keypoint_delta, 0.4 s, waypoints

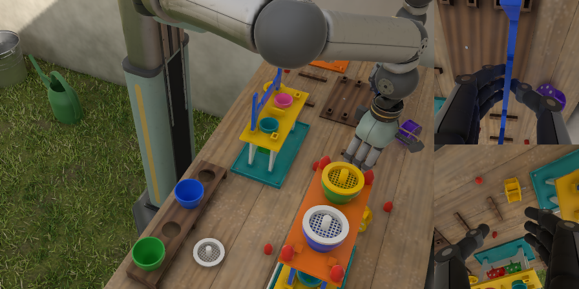R 332 739 648, 0 100 0, -72 0 -69, 52, tips 0 -36 145, 23 35 147, 0 35 147, -23 35 147. L 491 832 1028, -5 100 2, 90 5 -43, 2, tips 0 12 144, 23 -7 146, 0 -8 146, -23 -8 146. Base. Camera 943, -1 72 69, 100 1 0

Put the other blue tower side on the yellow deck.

R500500499503500504497500498t500500500i500501499m500499499r500499499 L376447435496500503504500499t500472483i500517491m500515492r500518491 B500500500
